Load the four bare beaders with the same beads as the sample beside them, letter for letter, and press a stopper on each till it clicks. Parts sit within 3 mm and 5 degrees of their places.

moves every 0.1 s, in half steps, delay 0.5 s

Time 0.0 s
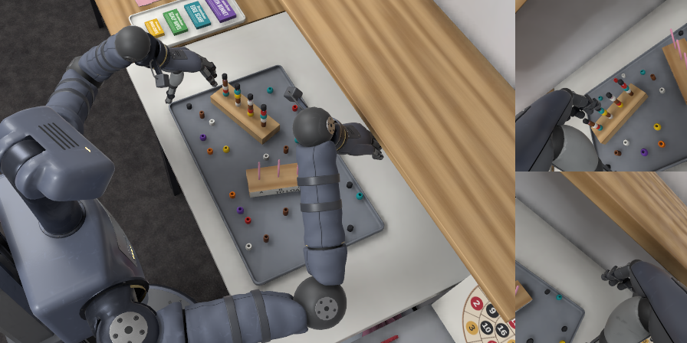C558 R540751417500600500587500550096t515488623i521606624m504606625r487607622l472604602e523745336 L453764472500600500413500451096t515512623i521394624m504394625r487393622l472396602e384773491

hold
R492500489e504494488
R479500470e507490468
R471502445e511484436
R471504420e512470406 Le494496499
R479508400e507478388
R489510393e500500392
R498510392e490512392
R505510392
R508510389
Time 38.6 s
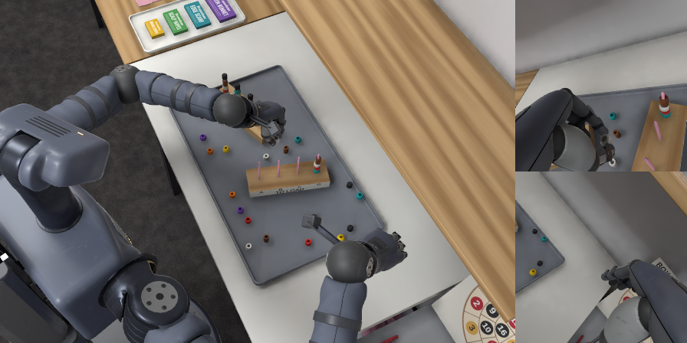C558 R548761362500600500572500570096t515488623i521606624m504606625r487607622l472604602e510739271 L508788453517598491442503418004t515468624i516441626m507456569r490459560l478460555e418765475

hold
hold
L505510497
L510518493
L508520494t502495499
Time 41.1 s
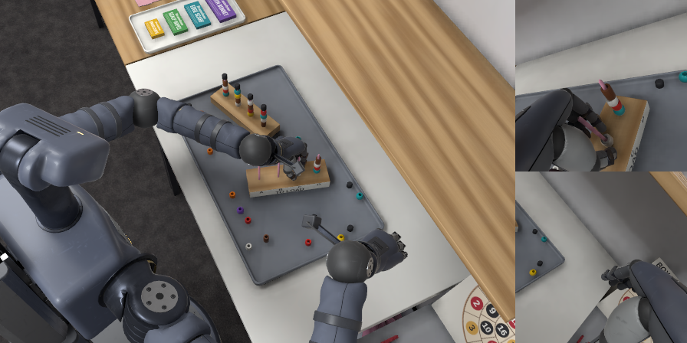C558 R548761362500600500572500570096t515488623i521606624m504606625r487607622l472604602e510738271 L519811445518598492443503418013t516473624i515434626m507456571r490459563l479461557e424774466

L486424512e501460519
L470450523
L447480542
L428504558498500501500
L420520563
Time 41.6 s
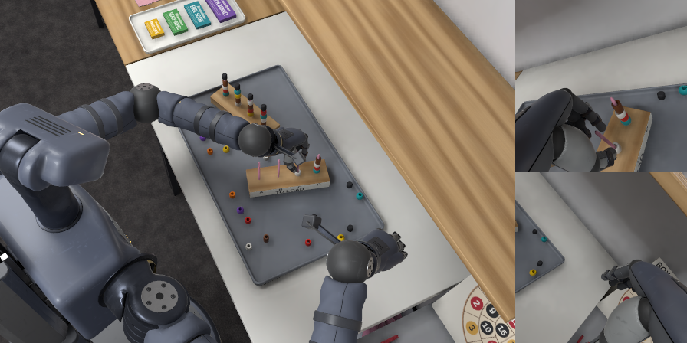C558 R548761362500600500572500570096t515488623i521606624m504606625r487607622l472604602e510738271 L519798445518598492443504418014t515473624i515433626m506457573r490459565l479461559e425770466

L419524562498500501500e409516544
L420526561e405512539
L421528562498500501500e404508533
L421530562e402508527
L420530561498500501500e400504521
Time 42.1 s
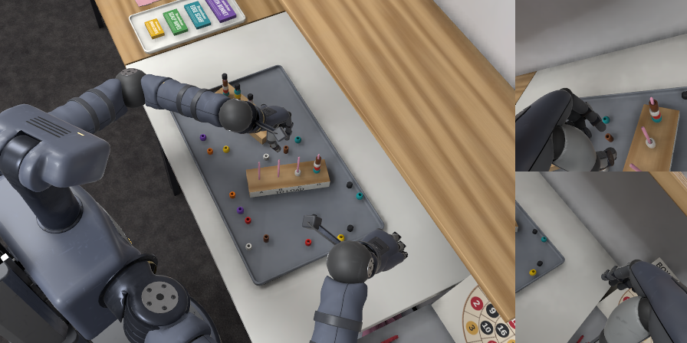C558 R548761362500600500572500570096t515488623i521606624m504606625r487607622l472604602e510739271 L506791455518598492443503418014t515473624i515433626m506457574r490460566l479461559e417766475

L422528559
L422528559498500501500
L420528561
L421528562
L423526561498500501500
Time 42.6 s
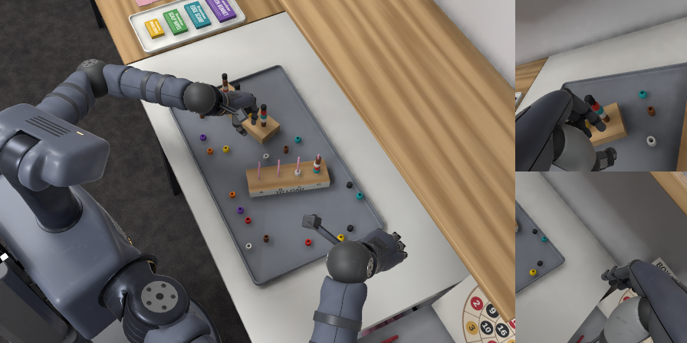C558 R548761362500600500572500570096t515488623i521606624m504606625r487607622l472604602e510739271 L485798472517598491443502418014t515473624i515433626m506457574r490460566l479461559e391770485

L427522556
L442516546e435472494
L460510530e458478495
L480504517
hold
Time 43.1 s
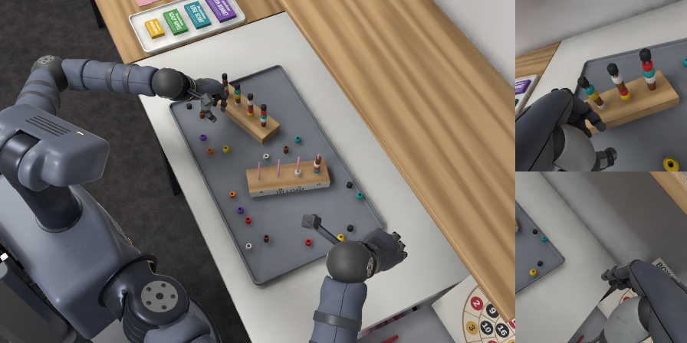C558 R548761362500600500572500570096t515488623i521606624m504606625r487607622l472604602e510738271 L463806488516598490443501418014t515473624i515433626m506457574r490460566l479461559e364769487

hold
hold
L503518498
L505534494
L504540495
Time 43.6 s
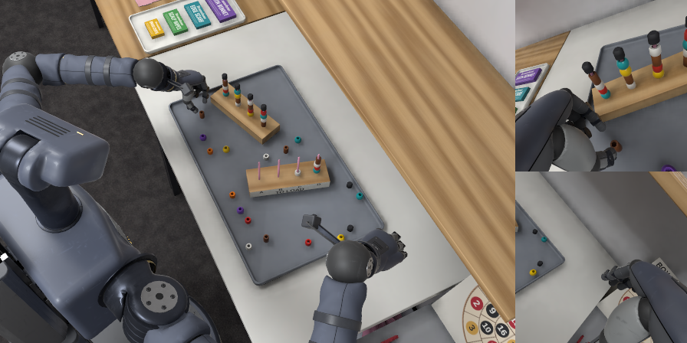C558 R548761362500600500572500570096t515488623i521606624m504606625r487607622l472604602e510739271 L452809497516598489443500418014t515473624i515433626m506457574r490460566l479461559e349764485

L502536499t500496500i501506500
L500526500t500495500i501507500
L500514500t500495500i501507500
L500506500t499495500i500507500
Lt499496500i500507500
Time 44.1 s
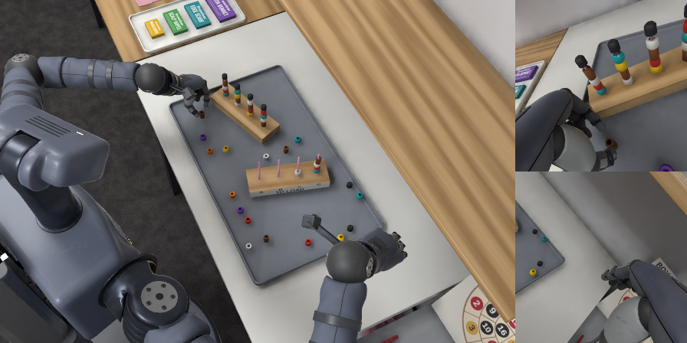C558 R548761362500600500572500570096t515488623i521606624m504606625r487607622l472604602e510739271 L453814496516598489443500418014t515473624i515433626m506457574r490460566l479461559e349766485

Lt500495500i501508499
Lt501496499i501506498m500500499
L500498500t501494498i501507497m500500497r500500497l500500498
L500486500t501493497
L505470497m500500497l501500497
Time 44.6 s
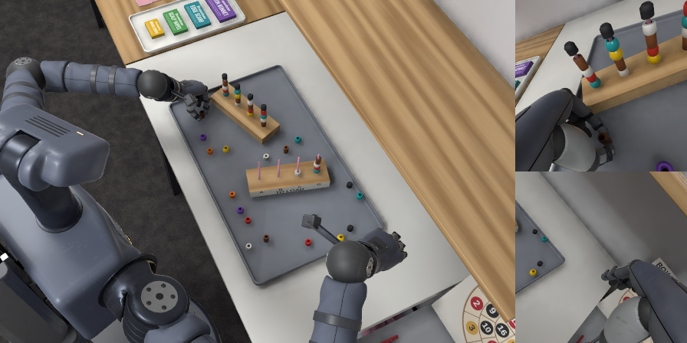C558 R548761362500600500572500570096t515488623i521606624m504606625r487607622l472604602e510739271 L453818496516598489443500418004t515468625i516442627m506457574r490460566l479461559e350768484

L527460479t500494498m500500497r500500497
L552456459m500500497l501500498
L572456445
L580456439m500500497r499499498l500499498e596510511
L580458437503500500500e602504507
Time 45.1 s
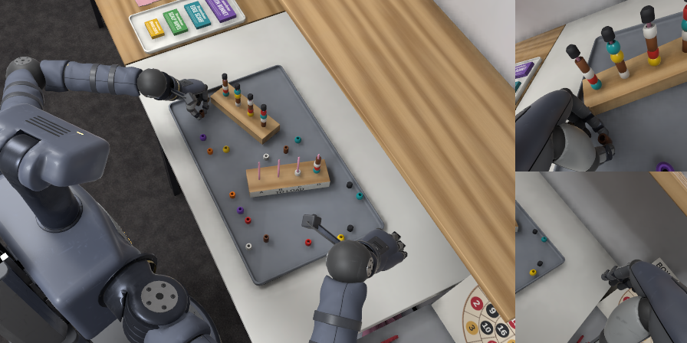C558 R548761362500600500572500570096t515488623i521606624m504606625r487607622l472604602e510739271 L453816496516598489443500418003t515467624i516443626m506456572r490460563l479461558e350767484

L580458437
L582460436502502499500
L583462434
L583462434
L582462436502500499500e607484474
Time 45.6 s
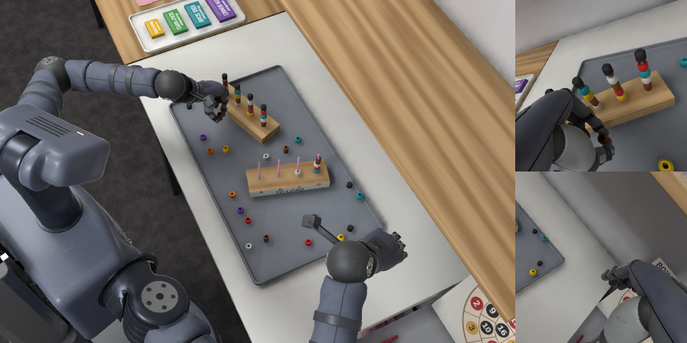C558 R548761362500600500572500570096t515488623i521606624m504606625r487607622l472604602e510739271 L471804482516598490443501418003t515467624i516443626m506456567r490459560l479460554e371770487

L582464436e603476469
L582464436
L582468436
L579472438500500497500
L563484451
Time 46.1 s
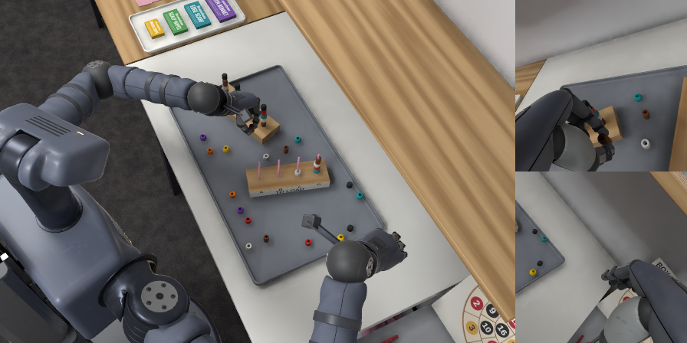C558 R548761362500600500572500570096t515488623i521606624m504606625r487607622l472604602e510739271 L493793464516598491442502419003t515467624i516443626m506456567r490459559l479460554e400769483

L543494467502500499500
L520500483
hold
hold
hold
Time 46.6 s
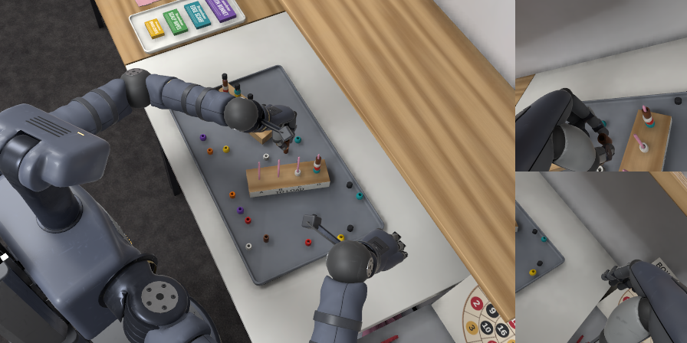C558 R548761362500600500572500570096t515488623i521606624m504606625r487607622l472604602e510739271 L513786449517598491442503419003t515467624i516443626m506456567r490459559l479460554e421764473

L508508497
L514516492
L510518493e505502494
L503518498e500500500
L500518500e496508501
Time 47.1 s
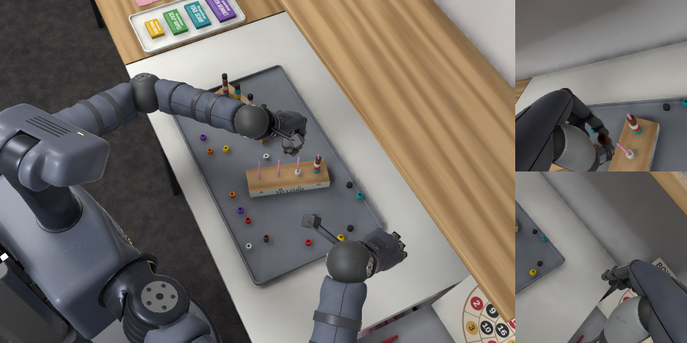C558 R548761362500600500572500570096t515488623i521606624m504606625r487607622l472604602e510739271 L517786446517598492442503419003t515467624i516443626m506456567r490459559l479460554e426763469

L498522501e496514498
L500530500e494516499
L499540498
L500546500
L498550501t501496499i501504499
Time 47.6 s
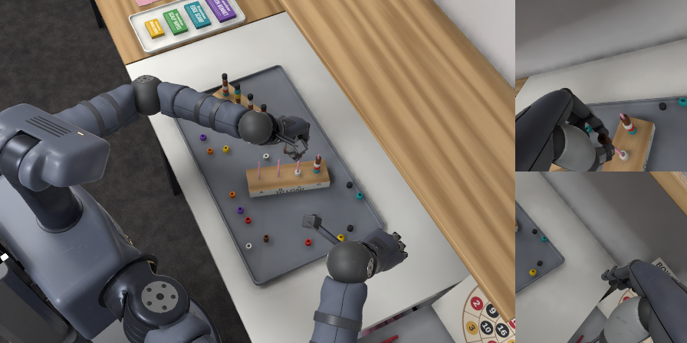C558 R548761362500600500572500570096t515488623i521606624m504606625r487607622l472604602e510739271 L519790445517598492442503419003t515467624i516443626m506456567r490459559l479460554e427764467

L498546501t500499500i500501500
L500536500t500501500i500499500
L500522500t500502500i500498500
L500512500t500503500i500497500
Lt500504500i499496500
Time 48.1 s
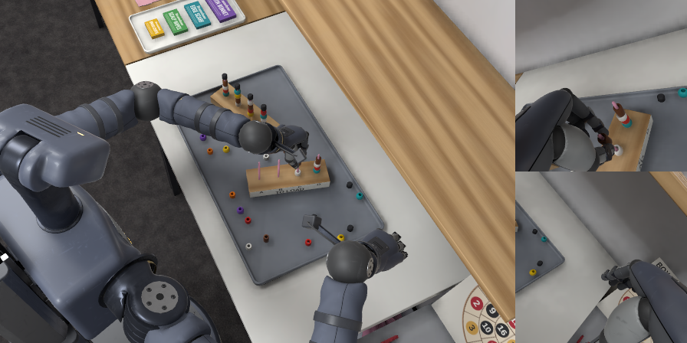C558 R548761362500600500572500570096t515488623i521606624m504606625r487607622l472604602e510739271 L519801445517598492442503419003t515467624i516443626m506456567r490459559l479460554e425770467

Lt500509500i499489499m500500502r500500502l500500502
Lt500505500r500501504l500501504
Lt500503500m500500502r500501504
Lm500500502r500500504l501501503
L500496500m500500502r500500502l500500502
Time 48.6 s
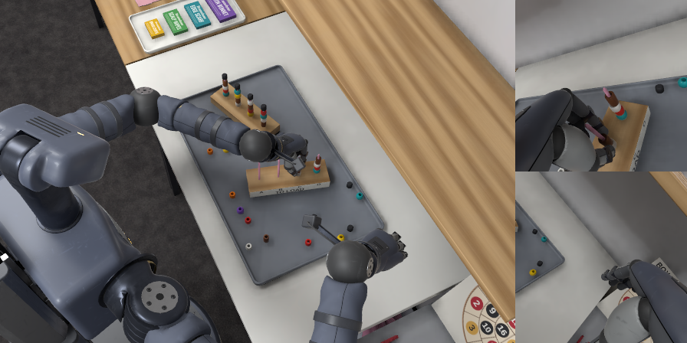C558 R548761362500600500572500570096t515488623i521606624m504606625r487607622l472604602e510739271 L519807445517598492442503419008t515471624i516440626m506456567r490459559l479460554e424773466

L500474500m500500502r500500502
L499450498m500500502l500500501e507472507
L500430497500502500500m500500502e513458508
L506426491500506500500m500500502
L520456466498514501500m500500502
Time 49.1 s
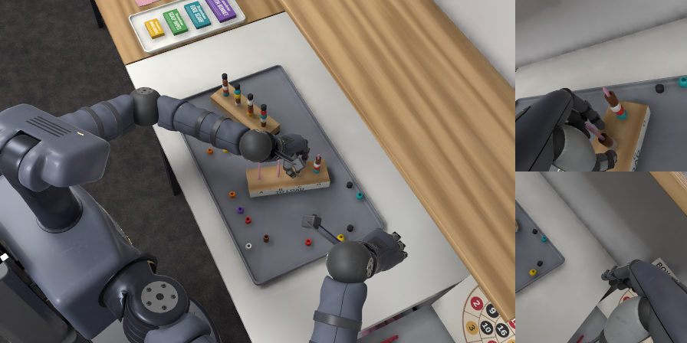C558 R548761362500600500572500570096t515488623i521606624m504606625r487607622l472604602e510739271 L519807445517598492442503419018t515476624i515430625m506456570r490460565l479461559e424773466

L536496443498522501500m500500502
L544524433498530501500m500500502
L545534432500534500500e527504469
L542538434500536500500e524490476
L540536438498538501500e525474480
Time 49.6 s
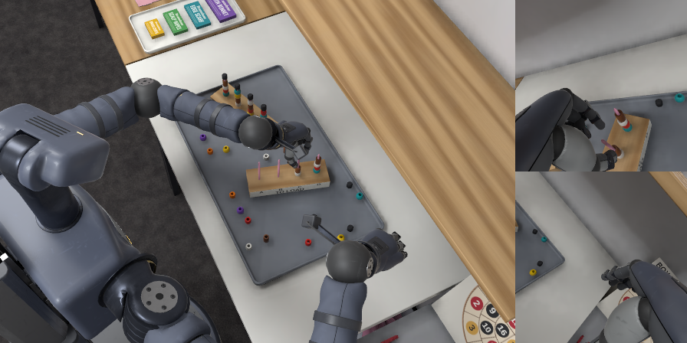C558 R548761362500600500572500570096t515488623i521606624m504606625r487607622l472604602e510739271 L520792443517598491440504420018t515476624i515430625m506457572r490460566l478461560e427766467

L540536438498538501500e528468478
L543536436498536501500e531470468
L545534432498534501500e534486454
L547530431497532500500e533504443
L538520442499524498500e528508446
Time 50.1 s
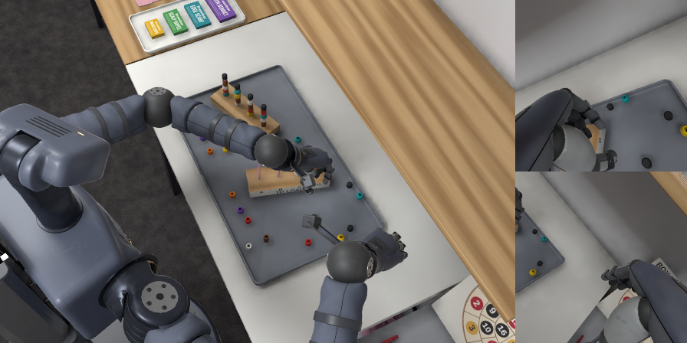C558 R548761362500600500572500570096t515488623i521606624m504606625r487607622l472604602e510738271 L532800424511598485417501445018t515476624i515430625m506457574r490460566l478461560e436763458

L526510457499516498500e520502459
L513504476
hold
hold
L501500502500500500500
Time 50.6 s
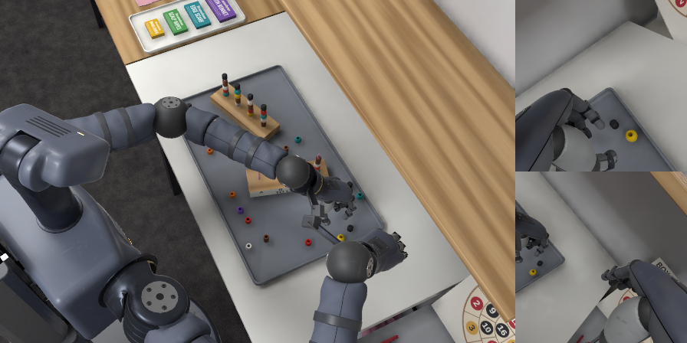C558 R548761362500600500572500570096t515488623i521606624m504606625r487607622l472604602e510739271 L543808406505598482404500471018t515476624i515430625m506457574r490460566l478461560e445760445

L500500500
L499502498
L500516497
L501532494
L501538494
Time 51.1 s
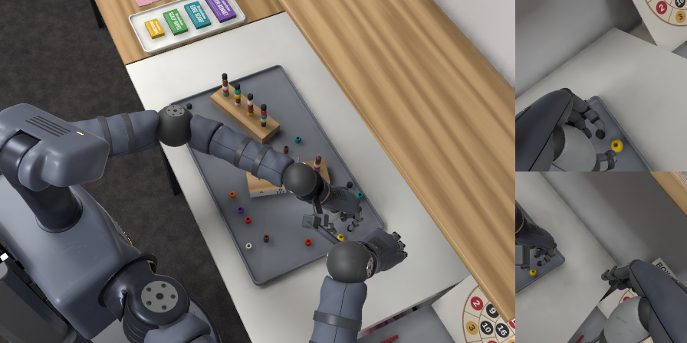C558 R548761362500600500572500570096t515488623i521606624m504606625r487607622l472604602e510739271 L545809403505598481403500474018t515476624i515430625m506457574r490460566l478461560e446760443

L499536498t500496500i500503500
L498526501t500495500i500504500
L500514503t500495500i500504500
L500506500t500495500i500504500
Lt500496500i500504500
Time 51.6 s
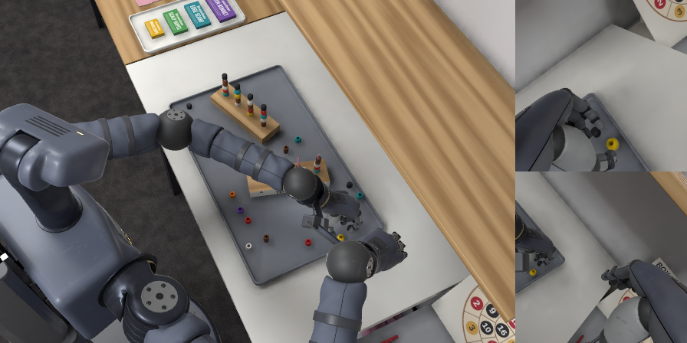C558 R548761362500600500572500570096t515488623i521606624m504606625r487607622l472604602e510739271 L545815402505598481403500474018t515476624i515430625m506457574r490460566l478461560e446763441

Lt500496500i500504500
Lt500495500i500504500
Lt500495500i500505500
Lt500497499i500502499
L501498502t501494498i501505498m500500497r500499498l501500498
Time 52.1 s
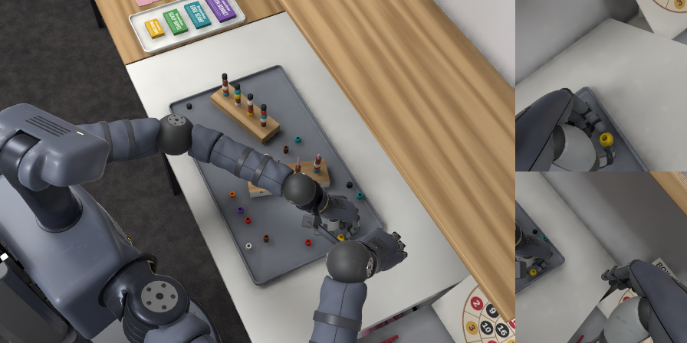C558 R548761362500600500572500570096t515488623i521606624m504606625r487607622l472604602e510739271 L545818402505598481403500474010t515471625i515434625m507457574r490460566l478461560e446765440

L501486502r500500497
L496468505500498500500t501493498i501506499m500500497l501500497
L483452524500490500500t501494499i501505499m500500497r500500497
L467442547500480500500m500500497l500500498e481470557
L457436564500470500500r500499498l500499498
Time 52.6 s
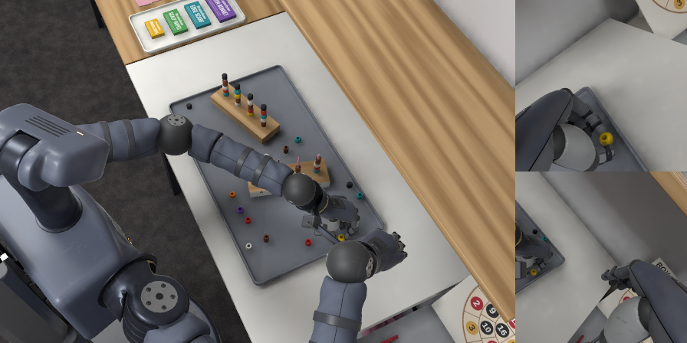C558 R548761362500600500572500570096t515488623i521606624m504606625r487607622l472604602e510739271 L545818402505598481403500474007t515468625i515437625m506457574r490460566l478461560e446765440

L453436572500464500500e471456567
L453440572500462500500e470444562
L453446572501462502500e471450552
L451452573500462503500i500506498m500500499r500499499
L448454575498462501500t501493498l500500499
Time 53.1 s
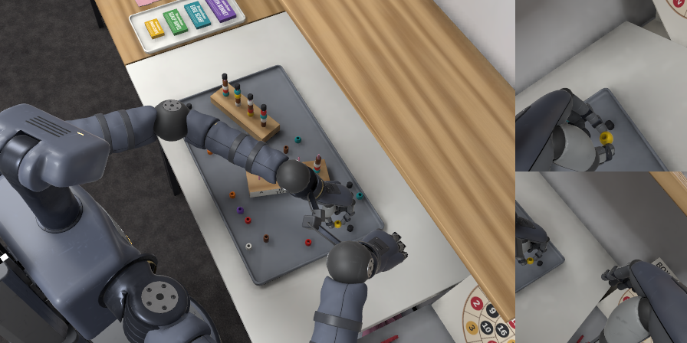C558 R548761362500600500572500570096t515488623i521606624m504606625r487607622l472604602e510738271 L539806411508598482408500461006t515467625i516437625m507456569r490460561l479460556e442759451

L446458579498462501500m500500498
L447462581501466502500i501506499r500500499
L456476567501476502500e465482534
L470488548500484503500
L484496526500492503500t501495499
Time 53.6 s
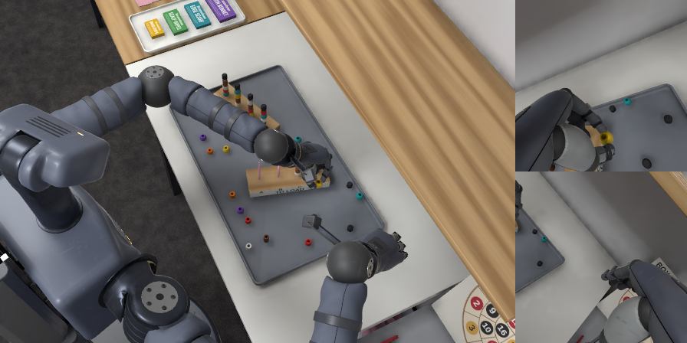C558 R548761362500600500572500570096t515488623i521606624m504606625r487607622l472604602e510739271 L527792431514598486427500432006t515467625i515438625m507456568r490459560l479460555e433749465

Lt500496499i500506499
Lm500500501r500500501
hold
L499500498i501506498
L503508493
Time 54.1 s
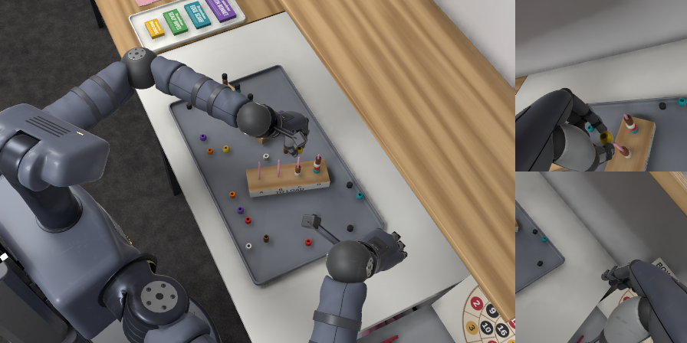C558 R548761362500600500572500570096t515488623i521606624m504606625r487607622l472604602e510739271 L517786446516598489442500419005t515467624i515437626m507456567r490459559l478460554e426746473

L508516490
L506520491
L502520496
L500520500
L500522500
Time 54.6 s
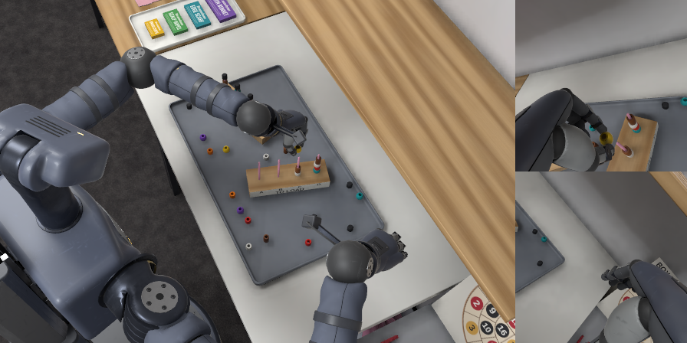C558 R548761362500600500572500570096t515488623i521606624m504606625r487607622l472604602e510739271 L517786446515598489442500418006t514468625i515438626m507456567r490459560l478460554e426746473

L500530500
L500538500i500503499
L500540500t500498500i500501500
L498536501t500501500i500499500e497514500
L498524501t500503500i500498500e498504501
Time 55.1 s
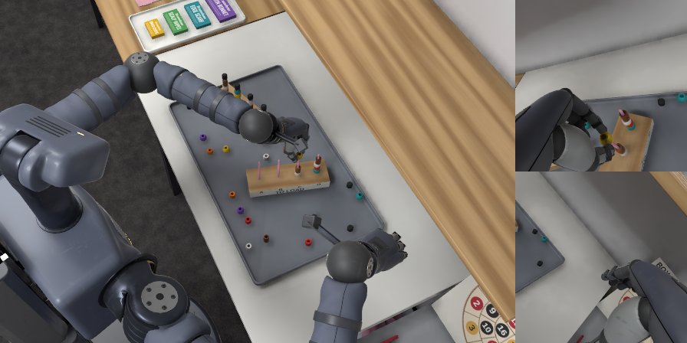C558 R548761362500600500572500570096t515488623i521606624m504606625r487607622l472604602e510739271 L518792445515598489442500418006t514468625i515438625m507456567r490459560l478460554e427749472

L498512501t500504500i500497500
L500504500t500504500i500496500
Lt501507500i500495500m500500502r500500502l500500502
Lt501505500i500496500m500501503r500502503l501502503
Lm500501504r500502503
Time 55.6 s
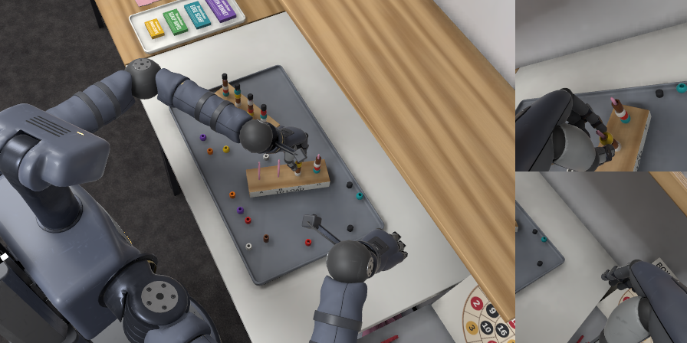C558 R548761362500600500572500570096t515488623i521606624m504606625r487607622l472604602e510739271 L518801445515598489442500418008t514469625i515436626m507456568r490459560l478460554e426753471

Lr500501503l500501503
L500496500m499500502l500500502
L500474500m499500502
L500448503r500499502l500500501
L498432511500496500500m500499502
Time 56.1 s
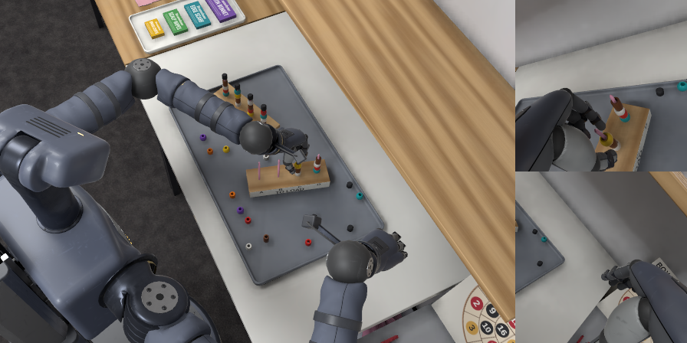C558 R548761362500600500572500570096t515488623i521606624m504606625r487607622l472604602e510739271 L518802445515598489442500418017t515476625i515431626m507457570r490460562l479461556e426754471

L500432524500492500500
L501466550500488500500
L501506575500484500500e486496512
L502540587500482500500
L502558587500480500500
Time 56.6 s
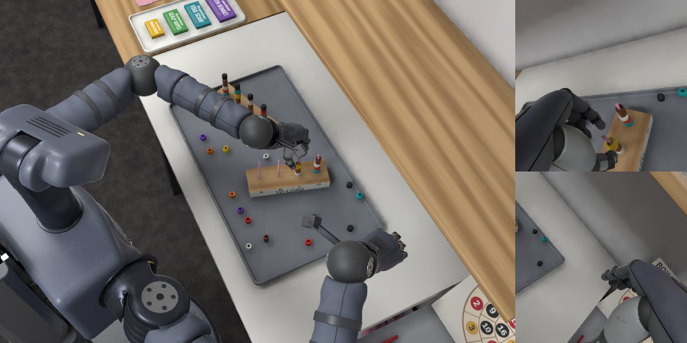C558 R548761362500600500572500570096t515488623i521606624m504606625r487607622l472604602e510739271 L518792446516598489443500418018t515477625i515430626m506457573r490460566l479461559e426749472

L502572579500480500500
L502572569502482499500
L501562550502488499500
L499546530502492499500e500514497
L499524513e497504500
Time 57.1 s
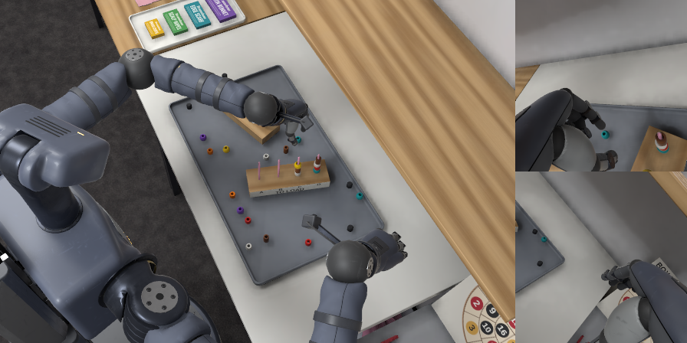C558 R548761362500600500572500570096t515488623i521606624m504606625r487607622l472604602e510739271 L519795464517598491456499410018t515477625i515430626m506457574r490459566l478461559e423750474

L500506503
hold
hold
L502516499
L506532498
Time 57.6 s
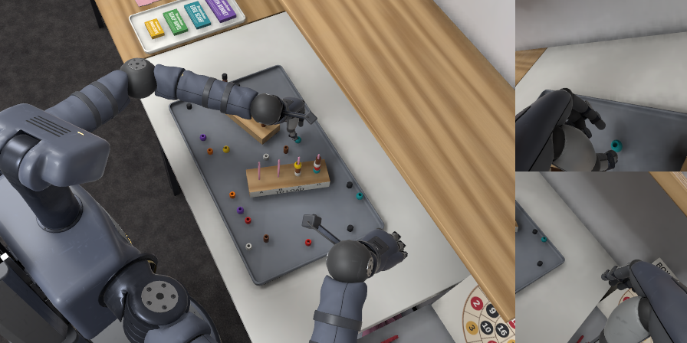C558 R548761362500600500572500570096t515488623i521606624m504606625r487607622l472604602e510739271 L519809476518598494465500406018t515477625i515430626m506457574r490459566l478461559e422756474

L505540497
L502536499t500494500i500505500
L500526500t500493500i500506500
L500514500i500506500
Lt500494500i500506500
Lt500494500i500507500
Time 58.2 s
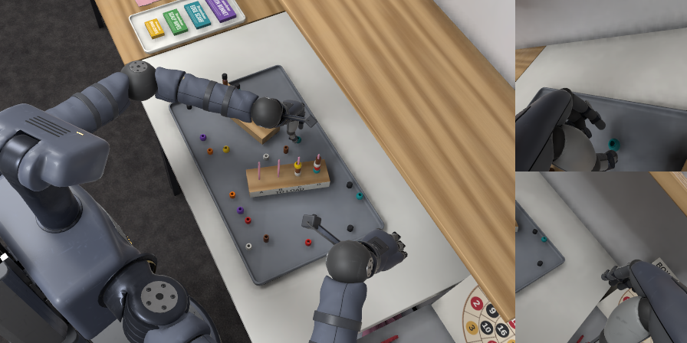C558 R548761362500600500572500570096t515488623i521606624m504606625r487607622l472604602e510739271 L520813476518598494465500406018t515477625i515430626m506457574r490459566l478461559e423759472

Lt500494500i500507500
Lt500496499i500504499
L500500503t500492497i501507497m500500498r500500498l501499499
L498490501m500500497r500500497l501500497
L499474498
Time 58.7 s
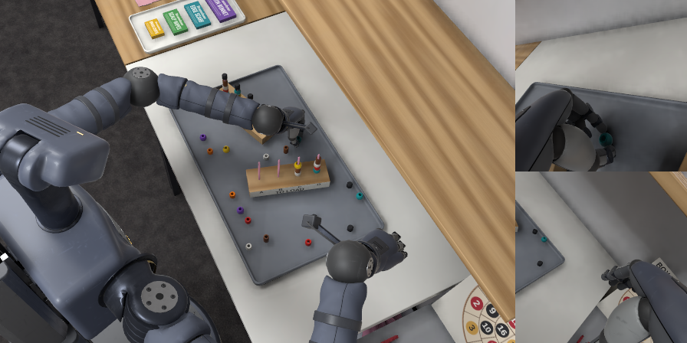C558 R548761362500600500572500570096t515488623i521606624m504606625r487607622l472604602e510739271 L520818476518598494465500406007t515469625i516437626m506457574r490459566l478461559e423761472

L500454486500504500500t501493498m500500497r500500497l500500497
L498438470500508500500e497470509
L497428453500514500500m500500497r499500497l500499498e500462510
L494426443498518501500e497462509
L493428437498520501500m500500497r500499498e502462506
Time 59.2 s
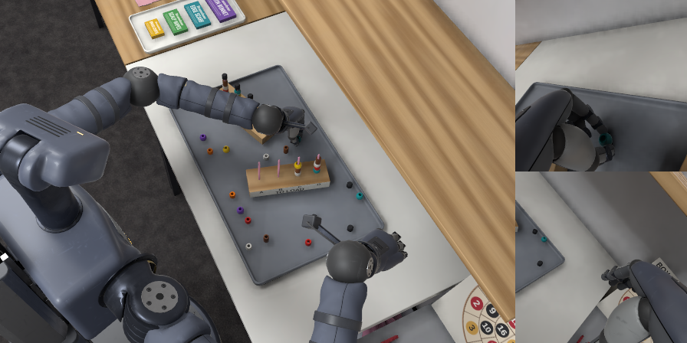C558 R548761362500600500572500570096t515488623i521606624m504606625r487607622l472604602e510739271 L520817476518598494465500406005t514468625i515439626m506456572r490459564l479461557e423760472

L493430434500520500500
L494438431500518500500
L494446431500516500500
L494464443500512500500
L497480458498508501500m500500499r499500499l500499499
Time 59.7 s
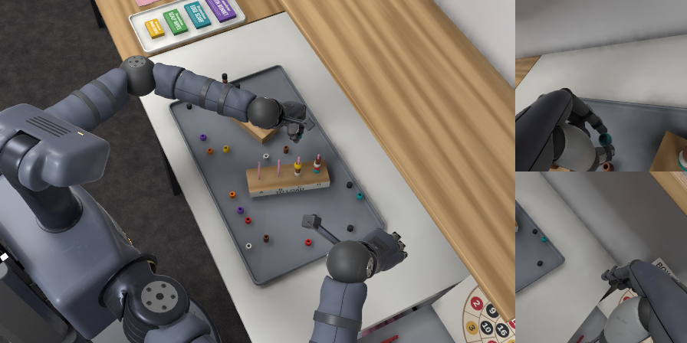C558 R548761362500600500572500570096t515488623i521606624m504606625r487607622l472604602e510739271 L519800465517598491455500411005t515468625i515439626m506456569r490460561l479460554e423751475

L498494477
hold
hold
hold
L505506494
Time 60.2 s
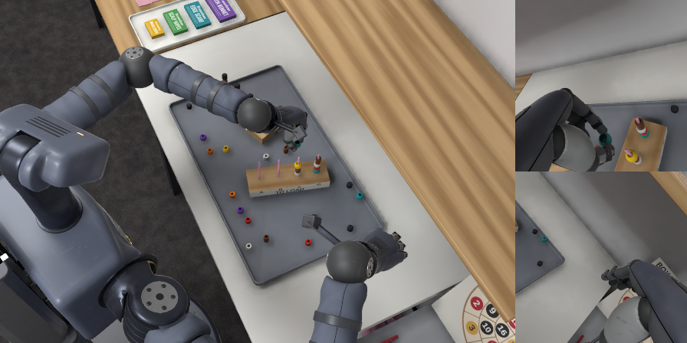C558 R548761362500600500572500570096t515488623i521606624m504606625r487607622l472604602e510739271 L517786449516598490443501418005t515468625i515439626m506456567r490459560l479460554e424746474

L511514488
L509520489
L505520497
L501520502
L498522501t501495499i501505499
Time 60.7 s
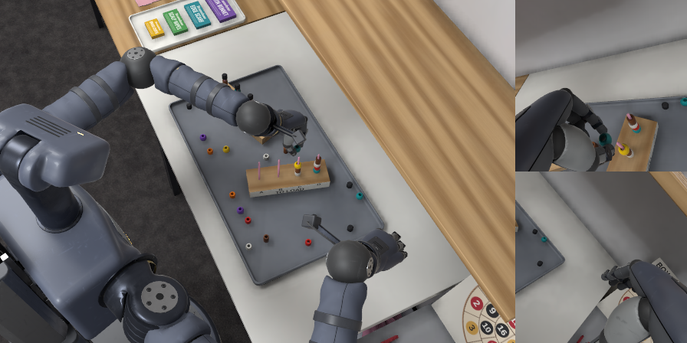C558 R548761362500600500572500570096t515488623i521606624m504606625r487607622l472604602e510739271 L517786446516598489442500418005t515468625i515439626m506456566r490459559l478459553e425746473

L500530500t500498500i500502500e497512500
L500536500t500501500i500499500e497514500
L500528500t500502500i500498500e502508499
L498516501t500503500i500497500e500506500
Lt500504500i499496500
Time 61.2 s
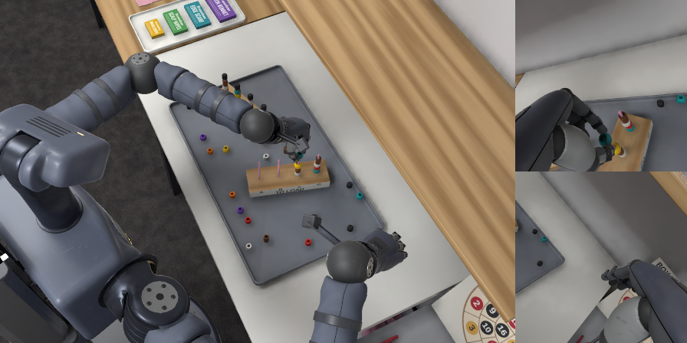C558 R548761362500600500572500570096t515488623i521606624m504606625r487607622l472604602e510739271 L519792445515598489442500418006t515468625i515439626m506456566r490459559l478459553e427749471

Lt500507500i499493500m500501503r500500502l500500502
L499500498m500500505r500500503
Lt501503500m500500505r500500504
L500500500m500500505l500500502
L500496500m500500502r500500502
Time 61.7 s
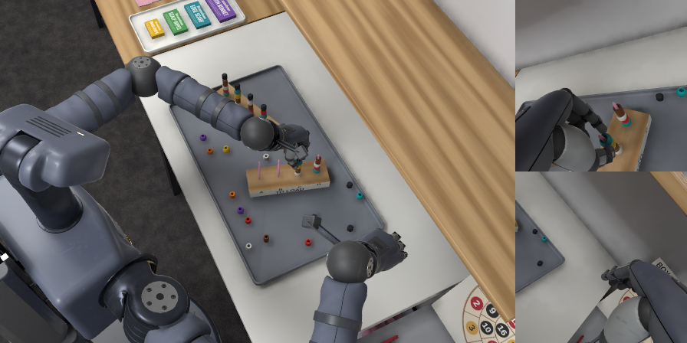C558 R548761362500600500572500570096t515488623i521606624m504606625r487607622l472604602e510739271 L519797445515598489442500418010t514471625i515436626m506456566r490459559l478459553e427751471

L498474501m500500502r500500502l500500502
L492450503
L470446513
L447458525m500500501r500501501l501500501
L424486538e434490549
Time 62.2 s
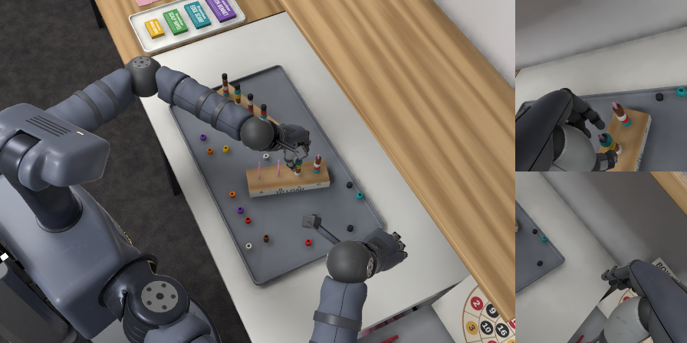C558 R548761362500600500572500570096t515488623i521606624m504606625r487607622l472604602e510738271 L519797445515598489442500418018t515476625i515429626m507457573r490459563l478459556e427751471

L410512546r500501501l501501501
L406528546
L407538545
L408548542l500501501
L412552542e402518527
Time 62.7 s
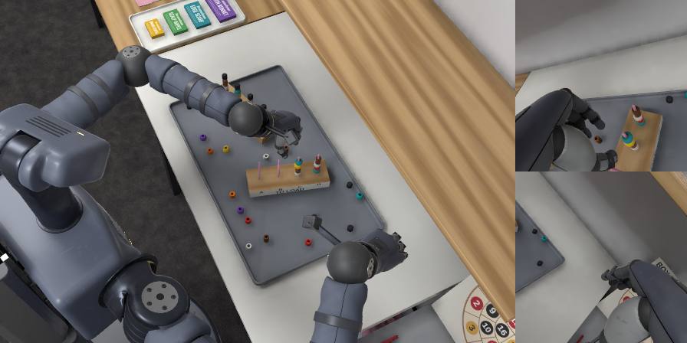C558 R548761361500600500572500570096t515488623i521606624m504606625r487607622l472604602e510738271 L511787448516598489442500418018t515476625i515429626m507457574r490459565l478459558e422747476

L417554541e403518519
L423556537e410520511
L441550527e433514505
L464538518e455512502
L484520509
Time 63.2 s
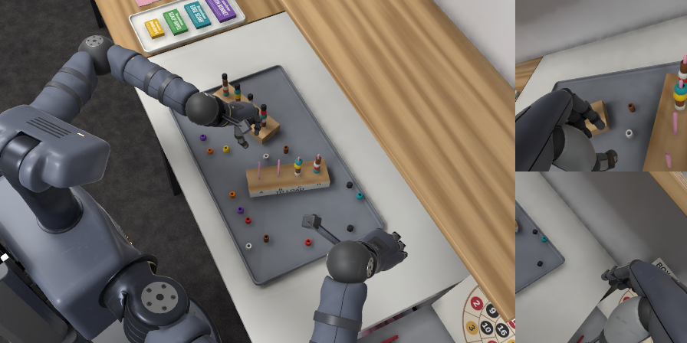C558 R548761362500600500572500570096t515488623i521606624m504606625r487607622l472604602e510739271 L484798462516598489442500418018t515476625i515429626m507457574r490460566l478461559e392752489

hold
L500500500
hold
L500502500
L503516498
